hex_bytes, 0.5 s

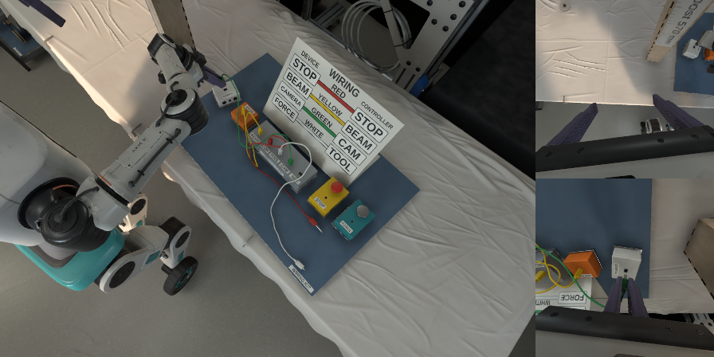R -167 865 698, 50 83 22, -41 0 91, 13. L -634 612 739, 16 96 24, 83 0 -56, 128. Base. Camera 976, 0 93 36, 100 0 0

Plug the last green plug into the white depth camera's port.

83580B8587F87EF7FFFFF800800800800800800000800800800
